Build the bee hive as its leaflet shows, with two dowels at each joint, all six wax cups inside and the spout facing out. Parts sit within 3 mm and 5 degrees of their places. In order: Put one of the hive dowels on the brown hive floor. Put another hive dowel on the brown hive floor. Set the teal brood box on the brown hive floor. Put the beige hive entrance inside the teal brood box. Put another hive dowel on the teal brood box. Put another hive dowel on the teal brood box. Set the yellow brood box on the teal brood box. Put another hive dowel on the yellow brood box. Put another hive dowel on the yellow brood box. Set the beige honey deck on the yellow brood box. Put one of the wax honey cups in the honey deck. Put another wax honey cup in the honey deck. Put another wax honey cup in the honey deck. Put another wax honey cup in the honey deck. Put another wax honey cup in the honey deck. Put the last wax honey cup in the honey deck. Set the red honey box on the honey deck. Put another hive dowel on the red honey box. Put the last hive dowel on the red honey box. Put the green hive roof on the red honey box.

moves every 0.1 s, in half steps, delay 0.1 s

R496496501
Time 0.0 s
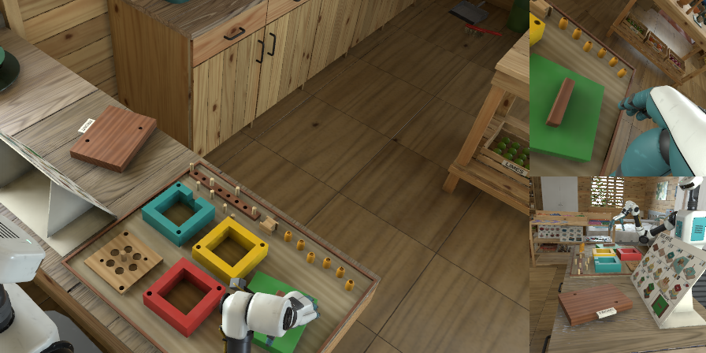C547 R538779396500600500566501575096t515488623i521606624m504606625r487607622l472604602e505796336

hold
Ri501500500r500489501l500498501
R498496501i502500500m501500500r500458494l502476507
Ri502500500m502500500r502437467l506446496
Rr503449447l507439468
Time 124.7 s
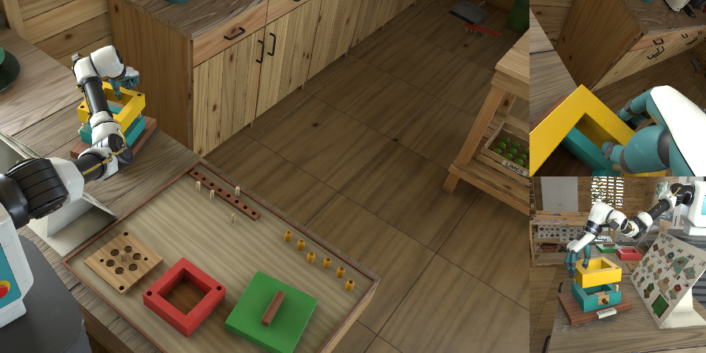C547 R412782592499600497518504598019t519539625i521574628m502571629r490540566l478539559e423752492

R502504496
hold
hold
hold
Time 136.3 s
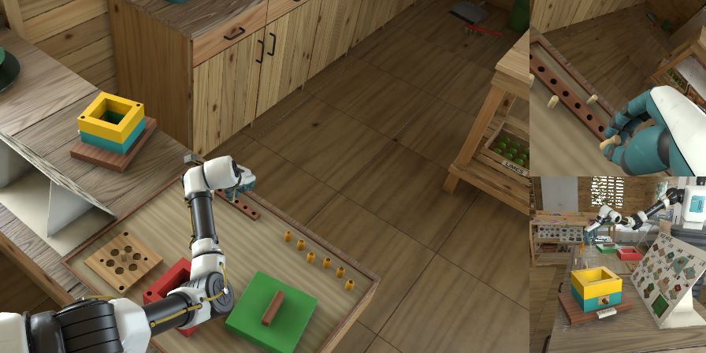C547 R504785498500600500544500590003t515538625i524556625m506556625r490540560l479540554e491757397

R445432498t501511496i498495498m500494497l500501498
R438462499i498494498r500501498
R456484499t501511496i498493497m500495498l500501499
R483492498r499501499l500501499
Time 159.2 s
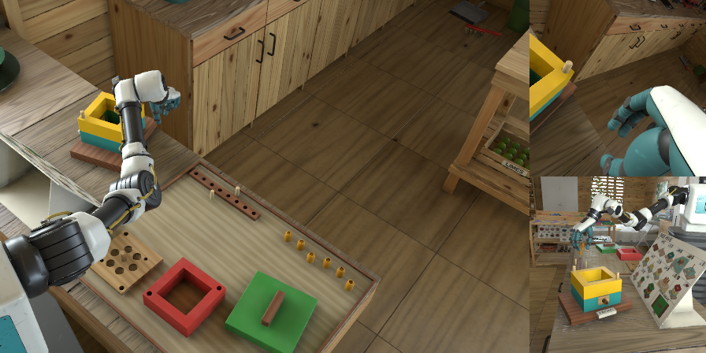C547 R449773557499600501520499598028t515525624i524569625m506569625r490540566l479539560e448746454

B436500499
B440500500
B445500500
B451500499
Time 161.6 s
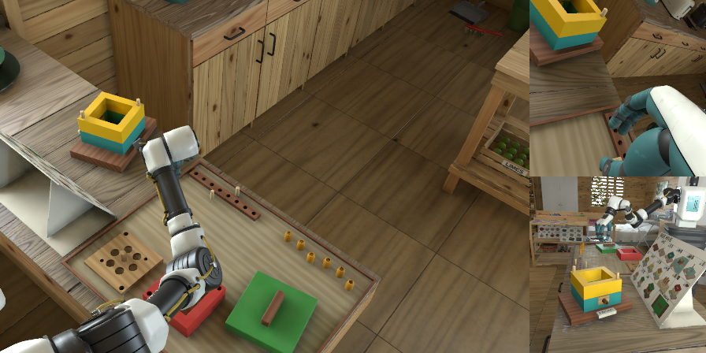C547 R465773506499600501490499599034t515522624i524571625m507572625r490540566l479539560e485752408

R452496454500460500500
R455496451498458499500
R455496448497458500500
R455496448499460502500
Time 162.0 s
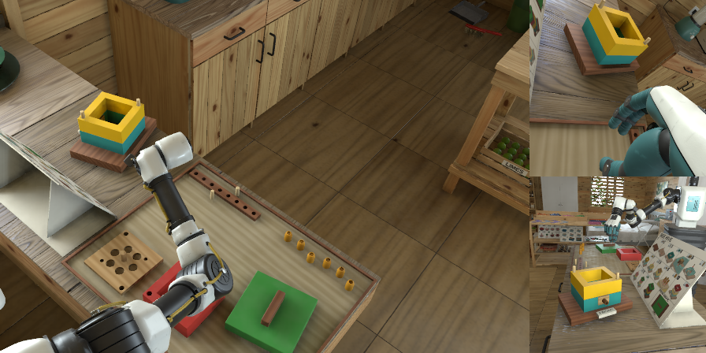C547 R454773497500600500461499592034t515522624i524571625m507572625r490540566l479539560e491753404

R454496450500460500500
R459498449500460500500
R463504448499460502500
R466512445499460502500
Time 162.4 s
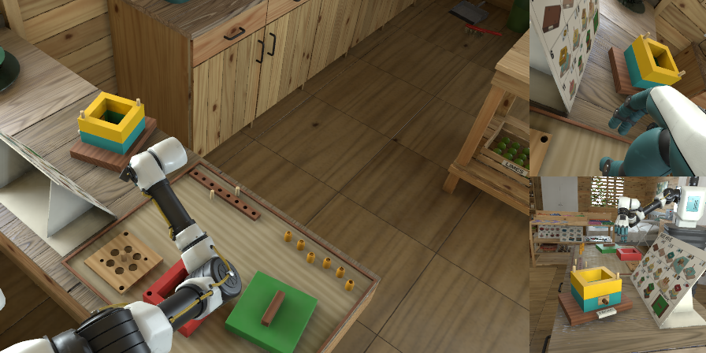C547 R446773486500600500437500577034t515522624i524571625m507572625r490540566l479539560e496752402

R468520441500460500500
R471528444500460500500
R476534448500460500500
R480542449498460499500
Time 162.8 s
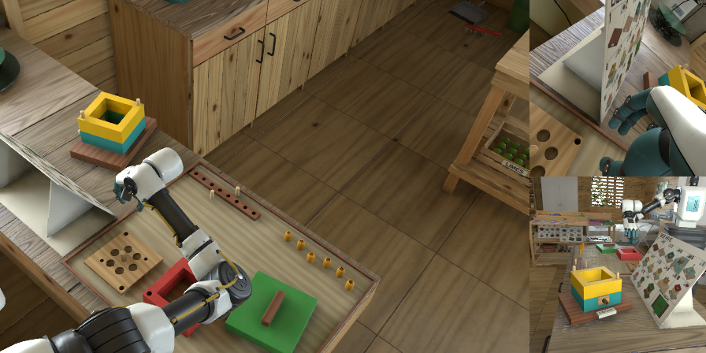C547 R439777475500600500417500556034t515522624i524571625m507572625r490540566l479539560e501752399

R485548450498462499500
R485560447500462500500
R486566449500464500500
R488560458499474502500
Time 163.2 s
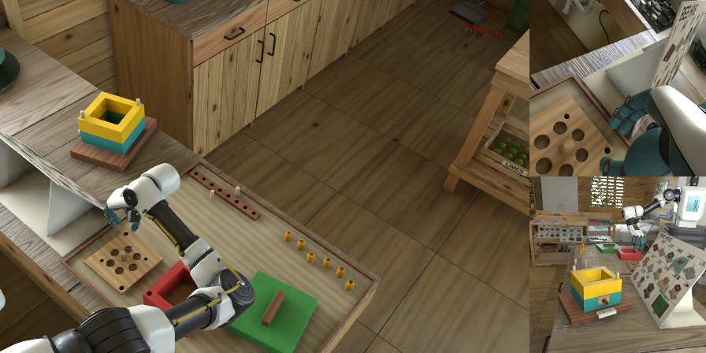C547 R436788465501600500405501530034t515522624i524571625m507572625r490540566l479539560e502754395

R491546474499484502500
R495526488
R498508496
hold
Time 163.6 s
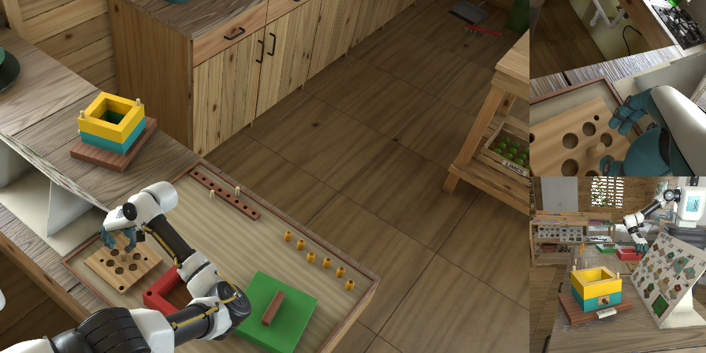C547 R434799459500600500401500517034t515522624i524571625m507572625r490540566l479539560e501760391

hold
hold
R497516497501500498500
R497536497
R497546495
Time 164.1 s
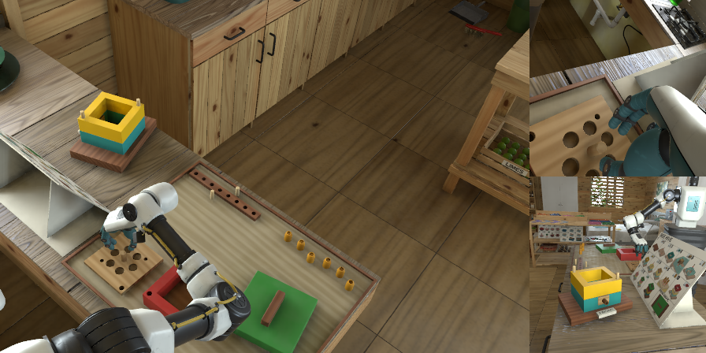C547 R434800459500600500401500517034t515522624i524571625m507572625r490540566l479539560e500760391

R498542496
R498534496
R500524497
R500512497
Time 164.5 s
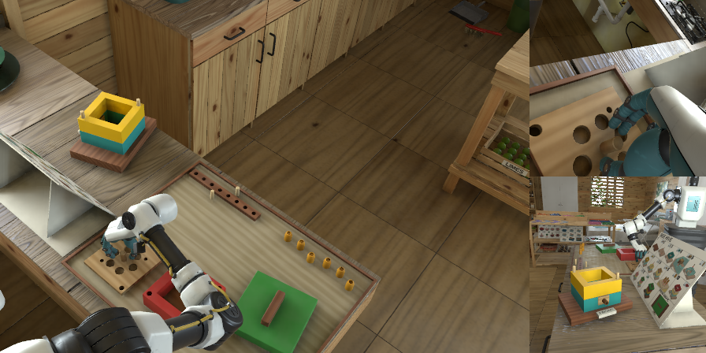C547 R434810459501600500401501517034t515522624i524571625m507572625r490540566l479539560e497765388

hold
hold
Rt500506500i500496500m500495500
hold
Ri500496500m500495500
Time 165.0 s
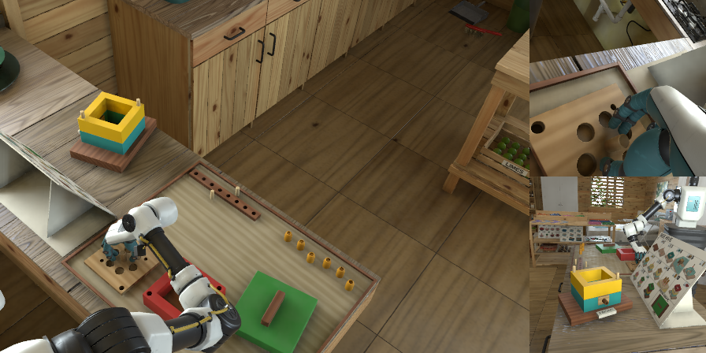C547 R434812459501600500401501517033t515523624i524571625m507571625r490540566l479539560e496766388

Rt500505500i500495500m500495500
Rt500504500m500495500
Rt500504500i500495500m500495500
Rt500504500i500495500m500495500
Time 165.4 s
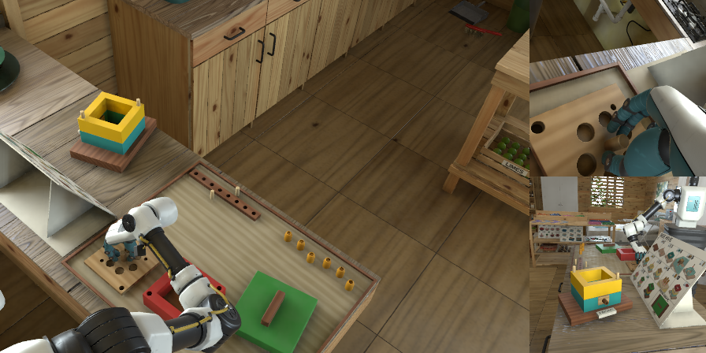C547 R434812459501600500401501517019t515530624i524565625m507564625r490540566l479539560e496766388

Rt500504500i500495500m500495500
Rt500500499i500495500m500494500
Rt500499500i500495500m500499500
Ri500495500
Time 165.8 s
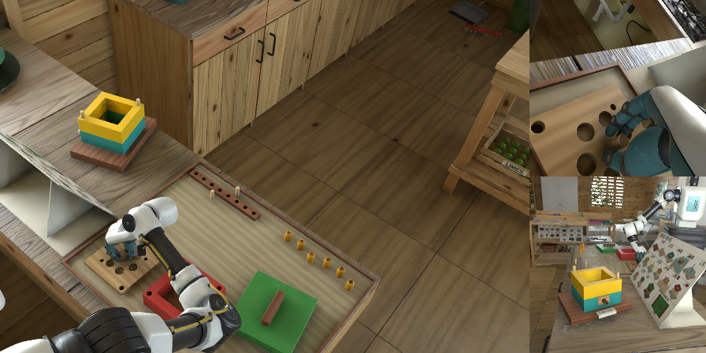C547 R434811459501600500401501517011t515532625i524559625m507559626r490540566l479539560e496766388

Ri500495500
Ri500494500
Rt501507498i499498499m499496498r500500499l500500499
Rt501511497i498497498m499494498r500500497l500500497
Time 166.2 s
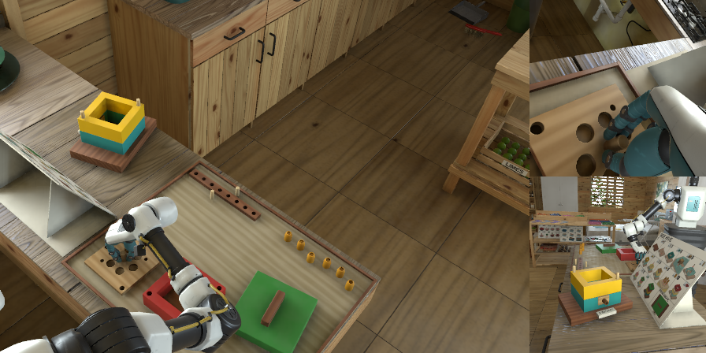C547 R434811459501600500401501517011t515531625i524554626m507559626r490540566l479539560e496766388

R500492497t501509497i499499498m500496498
R498484499t501508498i499497499m500496499r500500497l501500497
R498472499t501509498i499496498m500495498r500500497l501501497
R497462500i499495498
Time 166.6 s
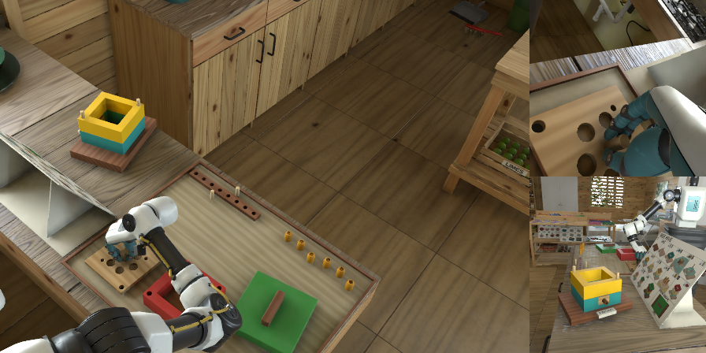C547 R434811458501600500401501517008t515533624i524555625m507558626r490540563l479539557e497766388

R500452500r500500497l500501498
R499450502t501511497m499493497r500501497l500500498
R500466500t501512496i499495498l500500498
Rt501514495i498494497m499492496r500501498l500501498
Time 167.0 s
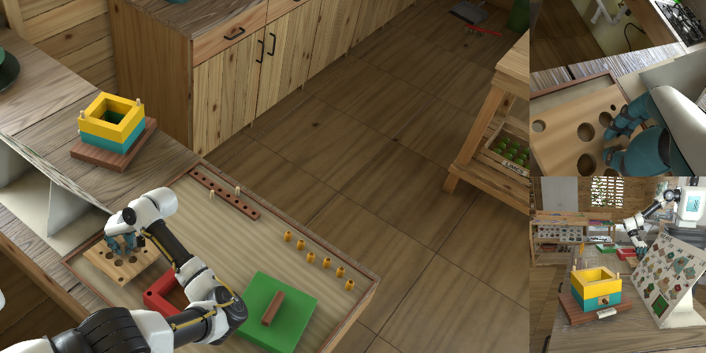C547 R434802459501600500401501517008t515533624i524554625m506558626r490540560l479540554e500761390

Ri498494498r500501498l500501498
Rt500513496m500492496
Rr500501499l500501499
hold
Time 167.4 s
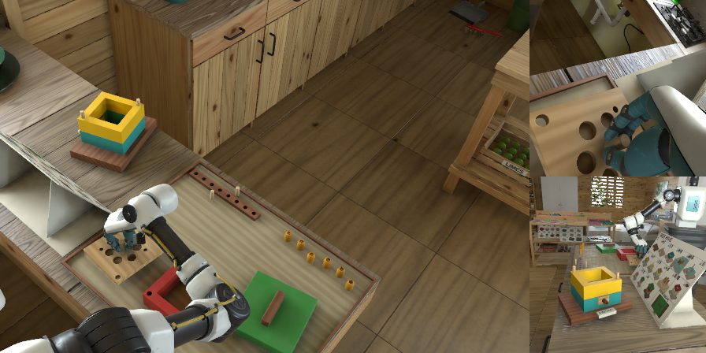C547 R435801459501600500401501517006t515534624i523554625m505558626r490541557l478541551e500760391

R497490500
R500464513500510500500r499501499
R502434528500522500500
R506418536502530501500
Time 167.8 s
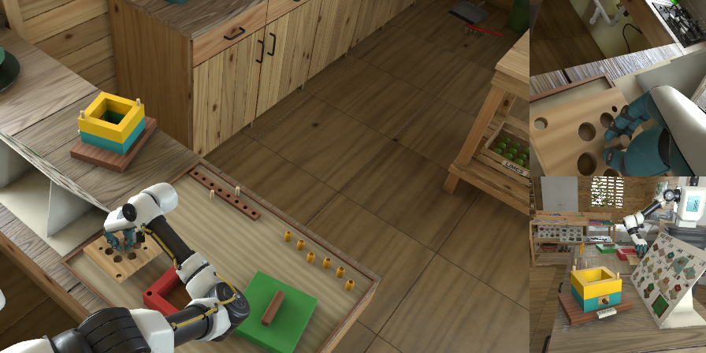C547 R435798460501600500402501519007t515534624i523553625m506558626r490542556l478542551e500759392

R507418538502534501500
R510420538502538501500
R508426533502538501500
R507426532503536500500
